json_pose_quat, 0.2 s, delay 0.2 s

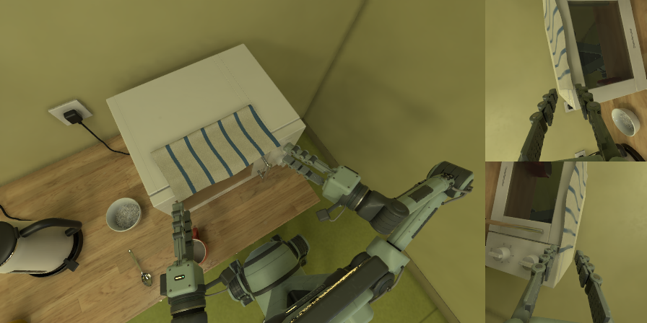R 465 -128 293, 92 29 -25, 27 -1 96, 38. L 467 176 292, 92 -30 -26, -27 0 -96, 38. Camera 347 107 824, 29 -21 -93, -50 -86 4
{"right": {"position": [0.465, -0.128, 0.293], "rotation": [0.340, 0.495, 0.618, 0.507], "gripper": 0.038}, "left": {"position": [0.467, 0.176, 0.292], "rotation": [0.340, -0.491, 0.622, -0.507], "gripper": 0.038}}

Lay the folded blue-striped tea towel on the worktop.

{"right": {"position": [0.462, -0.129, 0.267], "rotation": [0.360, 0.479, 0.608, 0.522]}, "left": {"position": [0.464, 0.176, 0.267], "rotation": [0.357, -0.476, 0.611, -0.522]}}
